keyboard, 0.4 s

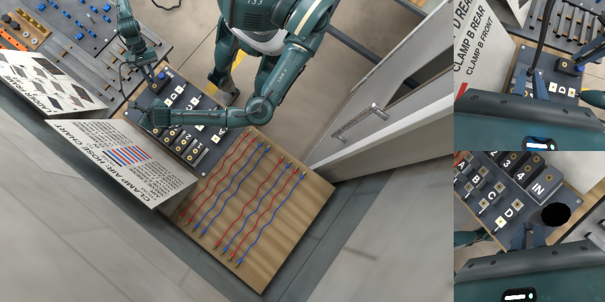R -306 1090 506, 18 81 -55, -95 1 -31, 14. L -311 1052 355, -51 79 33, 54 0 84, 14. Base. Camera 1208, 0 98 19, 100 0 0

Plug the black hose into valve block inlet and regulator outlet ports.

R> a2 f20 w5 e1 x14 L> a12 f44 w4 x14
